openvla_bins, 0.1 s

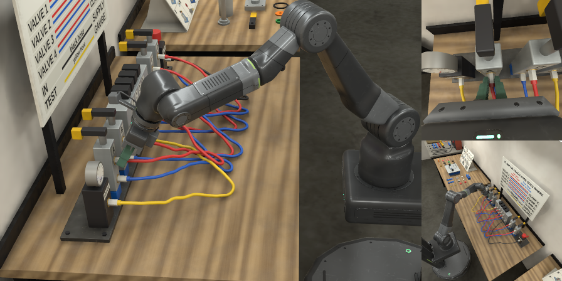R -214 46 1596, -46 71 53, 11 -54 83, 13. Base. Camera 1025, -5 -84 -54

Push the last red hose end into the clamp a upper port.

128 128 128 128 127 128 58 128 128 128
